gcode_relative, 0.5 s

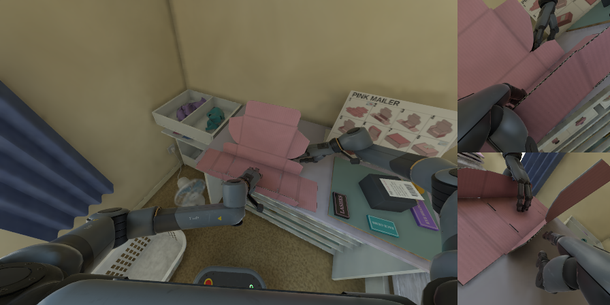R 594 -344 782, 2 10 -99, 19 98 10, 50, tips 28 82 93, 33 143 96, 6 153 101, -22 144 97. L 470 -82 765, 19 -9 -98, -86 46 -21, 96, tips 17 13 122, 29 -107 123, 6 -107 124, -18 -107 121. Base. Head 3 48. Camera 126 6 1363, 67 3 -74, 5 -100 0

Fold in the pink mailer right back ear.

T1 G91 G1 X-13.7 Y-28.8 Z-5.3 A0.0 B0.0 C0.0 S49.2
T2 G91 G1 X10.1 Y31.5 Z7.2 A0.0 B0.0 C0.0 S86.7
T2 M100 (middle) 0.0 -1.3 0.5
M100 (base) -0.1 0.0 -0.2
